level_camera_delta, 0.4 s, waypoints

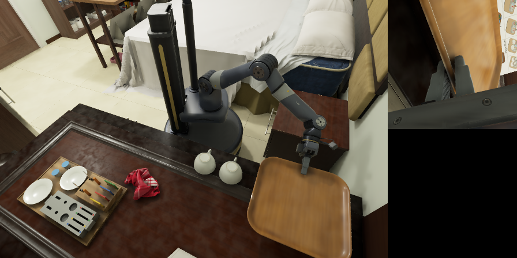R 403 803 426, -37 43 -82, -19 -90 -39, 10. Base. Camera 996, -6 75 65, 100 8 0

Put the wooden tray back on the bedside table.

R509474639498462500490 B500500500
